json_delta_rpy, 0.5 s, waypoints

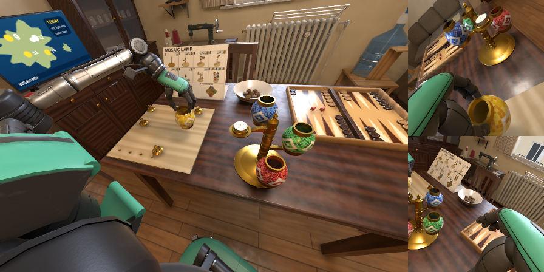R 512 -228 346, -10 37 -92, 73 66 19, 96, tips 15 -12 123, 21 106 124, 4 106 125, -13 107 122, -28 104 102. L 449 399 179, -1 0 -100, -41 91 0, 41, tips 15 -17 124, 23 -74 125, 6 -73 125, -10 -42 56, -22 -42 51. Base. Head 35 37. Camera 155 51 474, 52 46 -72, 57 -81 -11

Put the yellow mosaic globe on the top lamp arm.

{"right": {"position": {"x": -0.1, "y": -0.1, "z": 0.0}, "thumb": {"thumb_x": -0.1, "thumb_y": 0.0, "thumb_z": 0.0}}, "left": {"position": {"x": -9.2, "y": -155.6, "z": 108.2}, "rotation": {"roll": -0.5, "pitch": 0.3, "yaw": 22.7}, "grip": 0.28, "thumb": {"thumb_x": 1.8, "thumb_y": -24.0, "thumb_z": -6.0}, "index": {"index_x": -1.4, "index_y": 14.0, "index_z": -3.0}, "middle": {"middle_x": -0.2, "middle_y": 11.8, "middle_z": -3.9}, "ring": {"ring_x": -0.2, "ring_y": -0.2, "ring_z": -0.2}, "little": {"little_x": 0.4, "little_y": 0.0, "little_z": -0.1}}, "base": {"forward": 0.1, "left": -0.1, "turn_left": 0.0}}
